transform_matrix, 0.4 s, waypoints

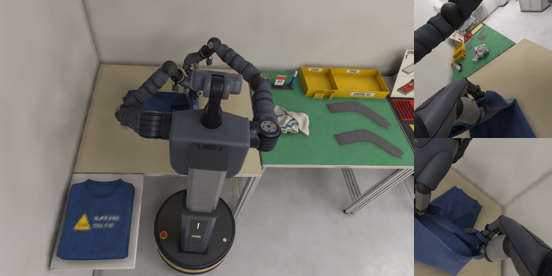R 593 111 198, 0 3 -100, -1 100 3, 0, tips 16 41 123, 22 57 125, 4 55 125, -12 51 122, -28 52 110. L 408 93 197, 0 0 -100, -19 98 0, 3, tips 16 -42 122, 21 -59 125, 4 -61 124, -13 -57 122, -28 -57 109. Base. Camera -616 53 1338, 57 -4 -82, 5 -99 9
right matrix: -1.000 -0.013 0.005 0.593 -0.013 0.999 0.033 0.111 -0.005 0.033 -0.999 0.198; gripper: 0.000; thumb: 0.016 0.041 0.123; index: 0.022 0.057 0.125; middle: 0.004 0.055 0.125; ring: -0.012 0.051 0.122; little: -0.028 0.052 0.110
left matrix: -0.982 -0.188 0.003 0.408 -0.188 0.982 -0.003 0.093 -0.003 -0.004 -1.000 0.197; gripper: 0.003; thumb: 0.016 -0.042 0.122; index: 0.021 -0.059 0.125; middle: 0.004 -0.061 0.124; ring: -0.013 -0.057 0.122; little: -0.028 -0.057 0.109
base: 0.000 0.000 0.000

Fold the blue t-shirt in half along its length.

right matrix: -1.000 0.014 0.006 0.596 0.014 0.999 0.033 0.094 -0.005 0.033 -0.999 0.198; thumb: 0.017 0.059 0.115; index: 0.020 0.045 0.121; middle: 0.004 0.050 0.122
left matrix: -0.987 -0.160 0.002 0.411 -0.160 0.987 -0.003 0.081 -0.002 -0.003 -1.000 0.197; gripper: 0.000; thumb: 0.017 -0.055 0.116; index: 0.021 -0.049 0.121; middle: 0.004 -0.056 0.123; ring: -0.013 -0.056 0.122
base: 0.000 0.000 0.036
